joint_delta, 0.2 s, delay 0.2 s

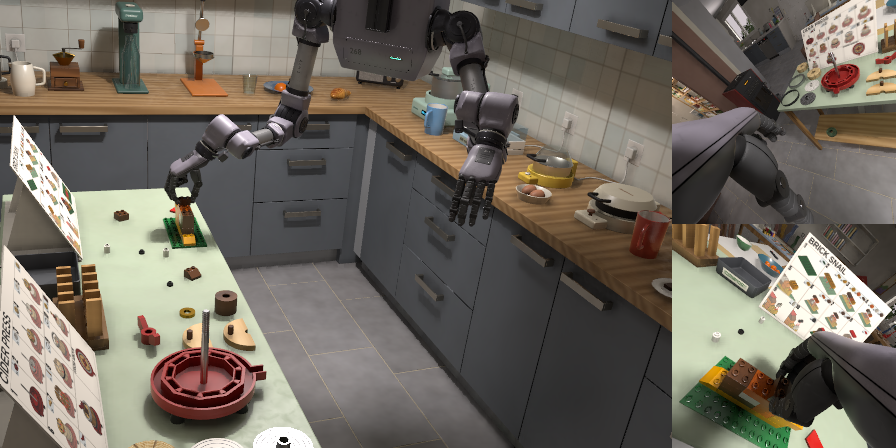R joints -3 8 97 -21 -70 52, 445 -389 943, 0 0 -100, 69 -73 0, 25, tips 14 25 125, 22 65 125, 5 65 124, -12 43 56, -28 40 51. L joints 31 27 97 27 -90 3, 593 424 1179, 0 0 -100, -100 0 0, 96, tips 15 12 123, 26 -105 124, 5 -106 125, -16 -106 122, -40 -102 103. Torso joints 793. Base. Camera 2008 699 1730, -85 -34 -40, -41 91 10

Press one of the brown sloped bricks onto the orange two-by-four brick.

R498499504501495498485t506543481i498480493m500482493r500500500l500499500 B500500500
